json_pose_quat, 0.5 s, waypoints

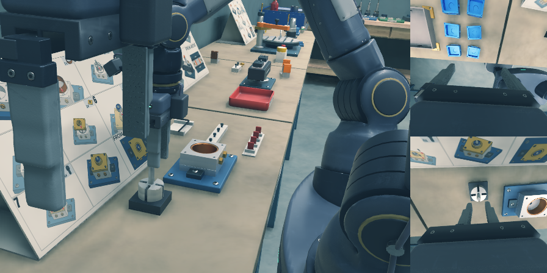R 408 3 101, 0 0 -100, 1 -100 0, 30. L 303 386 283, 0 0 -100, 0 -100 0, 110. Base. Camera 167 624 402, 23 -90 -36, -96 -27 7
{"right": {"position": [0.408, 0.003, 0.101], "rotation": [0.002, 1.000, 0.006, 0.000], "gripper": 0.030}, "left": {"position": [0.303, 0.386, 0.283], "rotation": [0.000, 1.000, 0.000, -0.001], "gripper": 0.110}, "base": [0.000, 0.000, 0.000]}

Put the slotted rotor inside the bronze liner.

{"right": {"position": [0.419, 0.001, 0.086], "rotation": [0.002, 1.000, 0.010, 0.000]}, "left": {"rotation": [-0.001, 1.000, 0.000, 0.000]}}
